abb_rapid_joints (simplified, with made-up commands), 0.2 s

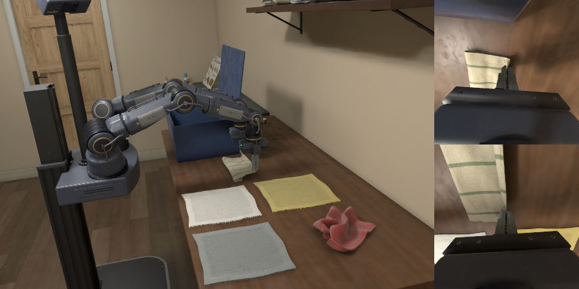R joints -10 76 -17 38 -3 68 -84, 674 -140 49, 0 0 -100, 100 1 0, 2. L joints -16 82 -18 32 -2 71 103, 674 63 50, 0 0 -100, 100 0 0, 1. Torso joints 545. Base. Camera 247 -1635 711, 17 93 -33, 98 -20 -8
T_ROB_R: MoveAbsJ [-10.1,76.3,-17.4,38.2,-3.2,68.0,-83.6], v10, fine, tool0;
T_ROB_R: g_MoveTo 1.7;
T_ROB_L: MoveAbsJ [-16.0,81.5,-17.6,31.8,-2.3,71.2,103.4], v10, fine, tool0;
T_ROB_L: g_MoveTo 1.4;
Set_torso [545.1];
Set_base [0.0,0.0,0.0];

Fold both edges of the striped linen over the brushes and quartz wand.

T_ROB_R: MoveAbsJ [-9.7,77.4,-17.3,36.0,-3.3,69.1,-83.7], v50, fine, tool0;
T_ROB_R: g_MoveTo 1.3;
T_ROB_L: MoveAbsJ [-15.6,82.5,-17.6,29.9,-2.3,72.1,103.3], v40, fine, tool0;
T_ROB_L: g_MoveTo 0.0;
